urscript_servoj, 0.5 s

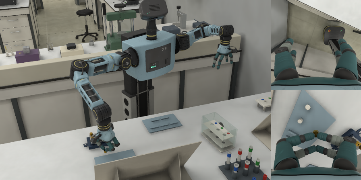R joints 4 98 -21 90 -79 74 -22, 381 -544 69, -2 5 -100, -95 -30 0, 4, tips 19 -10 109, 19 10 109, -19 6 108, -19 -6 107. L joints 97 110 -77 134 -78 106 -64, 278 402 211, 0 0 -100, 0 -100 0, 112, tips 19 66 131, 19 -66 131, -19 -66 131, -19 66 131. Torso joints 757. Base. Camera 1361 -1053 988, -72 50 -48, 59 81 -4
servoj([0.0716, 1.7099, -0.3730, 1.5634, -1.3718, 1.2931, -0.3829]) # right
rq_move(245) # right
set_thumb([0.019, -0.010, 0.109]) # right
set_index([0.019, 0.010, 0.109]) # right
set_middle([-0.019, 0.006, 0.108]) # right
set_ring([-0.019, -0.006, 0.107]) # right
servoj([1.6933, 1.9123, -1.3433, 2.3376, -1.3582, 1.8468, -1.1208]) # left
rq_move(0) # left
set_thumb([0.019, 0.066, 0.131]) # left
set_index([0.019, -0.066, 0.131]) # left
set_middle([-0.019, -0.066, 0.131]) # left
set_ring([-0.019, 0.066, 0.131]) # left
set_torso([0.757])
set_base([0.000, 0.000, 0.0000])

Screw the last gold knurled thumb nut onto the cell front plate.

servoj([0.2427, 1.9796, -0.7449, 1.8045, -1.2284, 1.1104, -1.3575]) # right
rq_move(255) # right
set_thumb([0.019, -0.005, 0.105]) # right
set_index([0.019, 0.002, 0.103]) # right
set_middle([-0.019, 0.001, 0.104]) # right
set_ring([-0.019, -0.001, 0.104]) # right
servoj([1.6935, 1.9126, -1.3435, 2.3369, -1.3582, 1.8463, -1.1218]) # left
set_base([0.000, 0.000, -0.0001])
